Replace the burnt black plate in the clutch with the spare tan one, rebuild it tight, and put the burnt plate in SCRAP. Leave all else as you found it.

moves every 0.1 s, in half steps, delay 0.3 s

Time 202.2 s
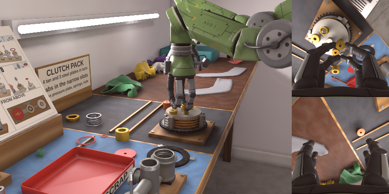C517 R538561545500600500419500442126t518426647i518574646m482574646r482426647e597517498 L527570466500600500519500402018t519517647i518483646m482494642r482506642e574518406

Lt500502500i500498500m500498500r500502500
Lt500503500i500497500m500497500r500503500
L503500496500490500500t500502500i500499500m500494501r500506501
L505498491500450500500i500499500m500491502r500509502
L508498485500410500500m500491503r500509503
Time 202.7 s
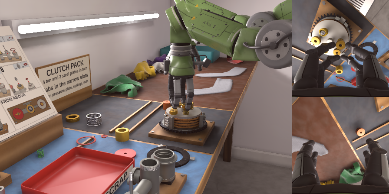C517 R538561545500600500419500442126t518426647i518574646m482574646r482426647e597517498 L526570466500600500514500401024t519520647i518480646m482491643r482509643e574518406

L510498483500390500500m500493503r500507503
L512500486500386500500m500495502r500505502
L516500488500384500500e512490486
L518500490500386502500e512500488
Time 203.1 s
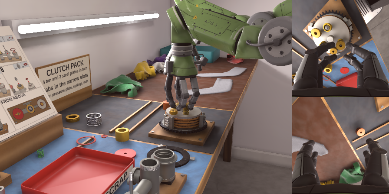C517 R538561545500600500419500442126t518426647i518574646m482574646r482426647e597517498 L527570464500600500554500416027t519522647i518479646m482482645r482518645e575517405

L517498494500386500500m500499500e510504489
L518498499500386500500e507502493
L518498503500386500500e505502497
L518500505500384500500t500497500i500503500m500503500r500497500e504500499
